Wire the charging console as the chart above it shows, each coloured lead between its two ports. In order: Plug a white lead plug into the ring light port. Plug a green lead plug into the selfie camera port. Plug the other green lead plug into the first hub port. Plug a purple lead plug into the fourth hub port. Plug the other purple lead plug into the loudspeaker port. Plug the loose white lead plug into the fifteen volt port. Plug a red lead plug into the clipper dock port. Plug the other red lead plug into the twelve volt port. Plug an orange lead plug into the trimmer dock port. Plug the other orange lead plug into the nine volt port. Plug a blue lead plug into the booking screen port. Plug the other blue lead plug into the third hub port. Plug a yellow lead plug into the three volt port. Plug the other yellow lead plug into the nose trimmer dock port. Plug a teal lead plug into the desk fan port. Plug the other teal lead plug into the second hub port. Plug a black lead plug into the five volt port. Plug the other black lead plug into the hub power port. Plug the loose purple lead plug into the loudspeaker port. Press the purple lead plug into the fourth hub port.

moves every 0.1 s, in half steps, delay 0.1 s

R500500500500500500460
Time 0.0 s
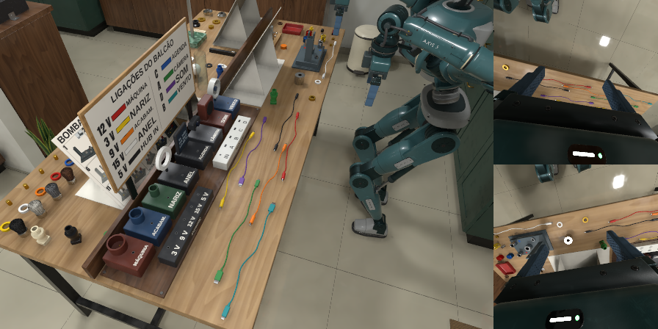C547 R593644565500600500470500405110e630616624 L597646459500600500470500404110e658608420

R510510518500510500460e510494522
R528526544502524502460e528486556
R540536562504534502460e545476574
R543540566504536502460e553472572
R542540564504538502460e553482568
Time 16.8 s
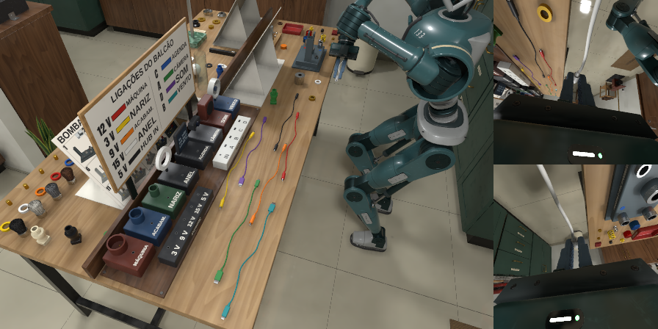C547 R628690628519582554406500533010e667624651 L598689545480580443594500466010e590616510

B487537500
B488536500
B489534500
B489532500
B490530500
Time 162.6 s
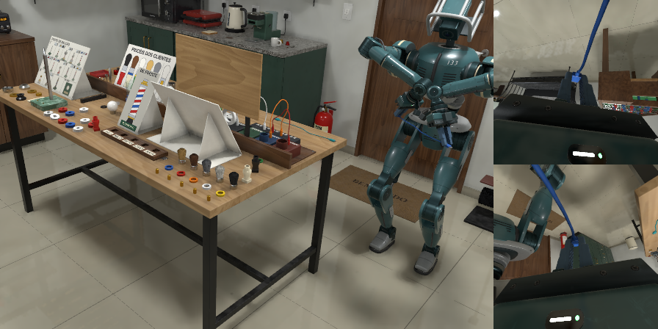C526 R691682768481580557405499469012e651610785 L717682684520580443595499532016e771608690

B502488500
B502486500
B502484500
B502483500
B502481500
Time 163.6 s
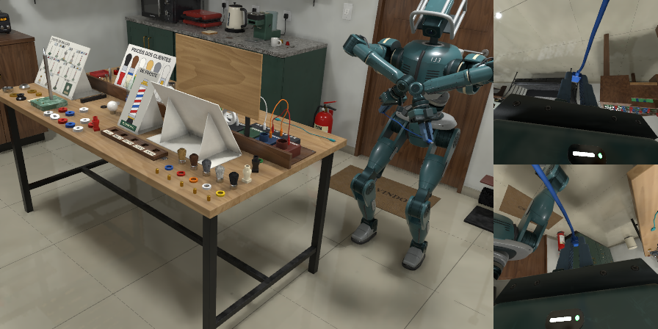C526 R675682779481580557405499469012e636610796 L701682695520580443595499532016e755608700

B504472500
B504471500
B504469500
B505468500
B505467500
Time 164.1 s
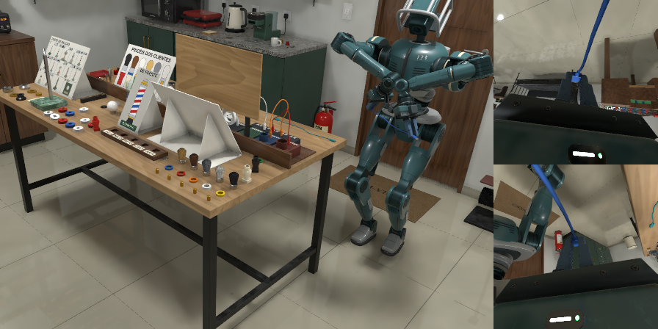C526 R661682788481580557405499469012e623610805 L688682704520580443595499532016e742608709

B505466500
B504465500
B505464500
B505463500
B505463500
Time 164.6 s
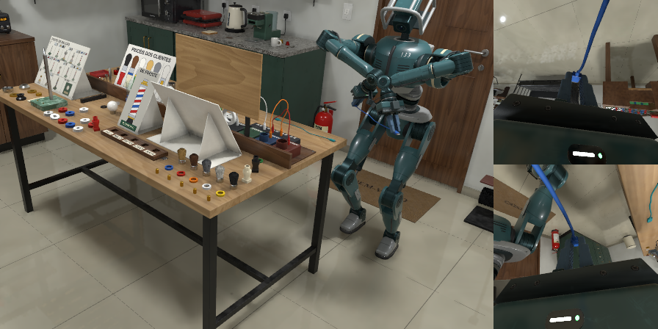C526 R646682799481580557405499469012e607610815 L672682715520580443595500532016e727608720

B505462500
B505461500
B506461500
B506460500
B506460500
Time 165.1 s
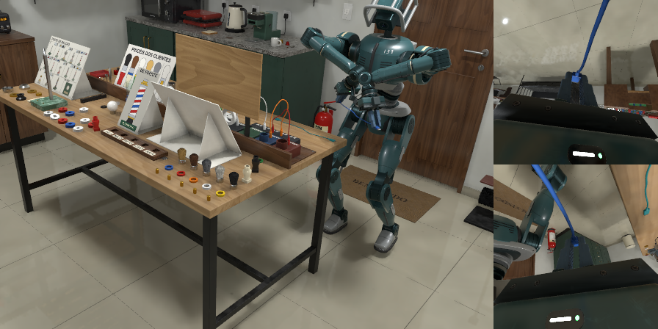C526 R628682811481580557405499469012e590610827 L654682727520580443595499532016e709608732

B505459500
B505459500
B505459500
B506459500
B506459500
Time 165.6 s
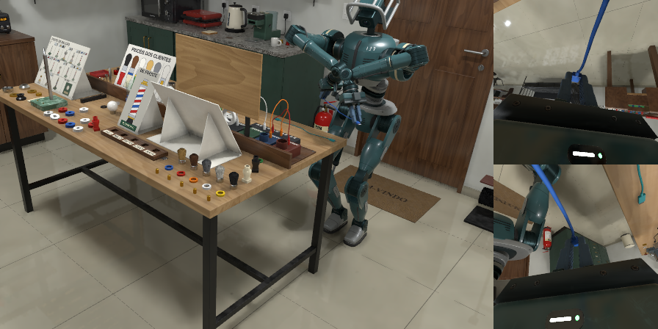C526 R610682824481580557405499469012e572610840 L636682740520580443595499532016e691608744

B506460500
B506460500
B505459500
B505459500
B505460500
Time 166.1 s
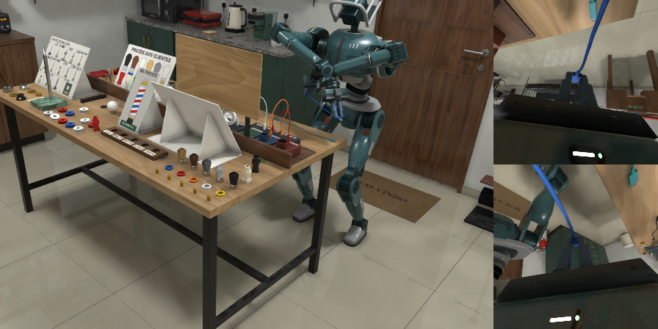C526 R591682837481580557405499469012e553610852 L617682753520580443595499532016e673608757

B506461500
B506462500
B505463500
B505463500
B505463500
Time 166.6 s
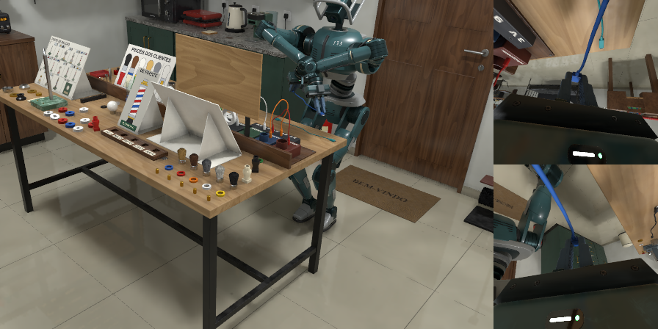C526 R574682849481580557405499469012e536610864 L600682765520580443595499532016e655608769

B505464500
B505466500
B504467500
B504468500
B504469500
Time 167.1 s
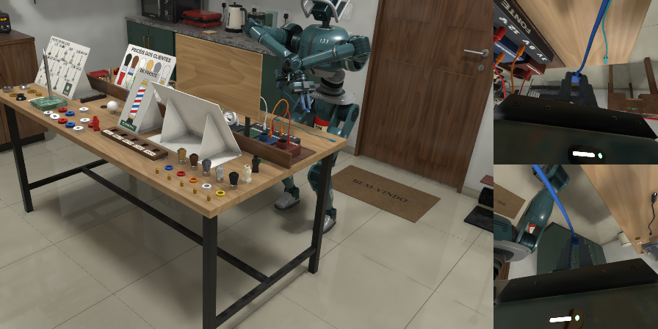C526 R558682859481580557405499469012e520610876 L584682775520580443595499532016e639608780

B504470500
B504471500
B504473500
B504474500
B503475500
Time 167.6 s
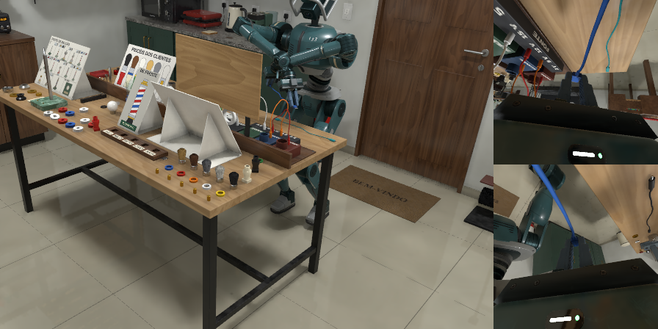C526 R545682868481580557405499469012e506610885 L571682784520580443595499532016e626608789

B503477500
B503479500
B503481500
B503482500
B502483500
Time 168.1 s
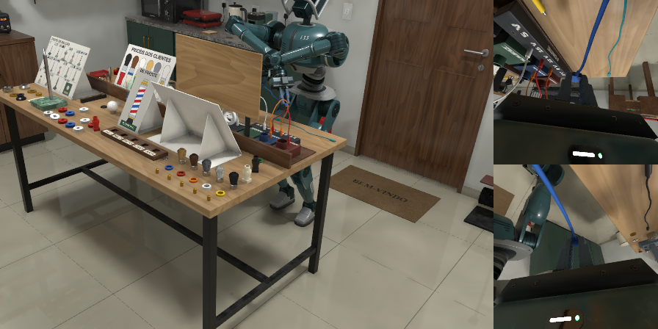C526 R535682875481580557405499469012e496610892 L561682791520580443595499532016e615608796

B502485500
B502487500
B502489500
B501490500
B501492500
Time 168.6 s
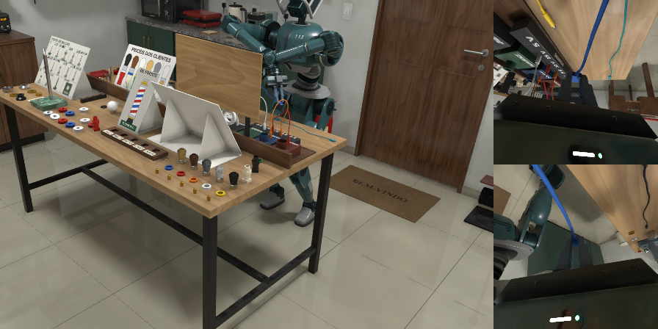C526 R529682879481580557405499469012e490610896 L555682795520580443595499532016e609608801

B501494500
B500496500
hold
hold
hold
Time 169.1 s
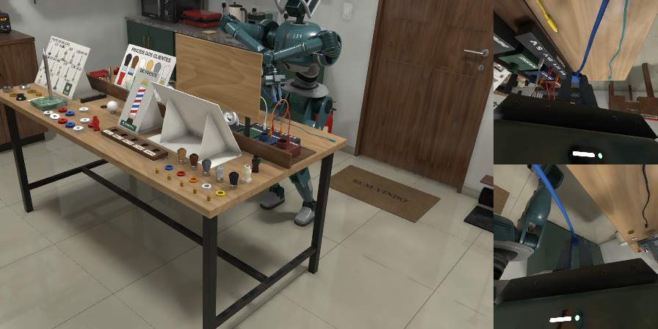C526 R527682881481580557405499469012e487610898 L553682797520580443595499532016e607608802

hold
hold
R489498479488506503500 L497498497505490511500
R479496455476512506500 L494496492510480524500
R475494445472514505500 L493494490512478528500
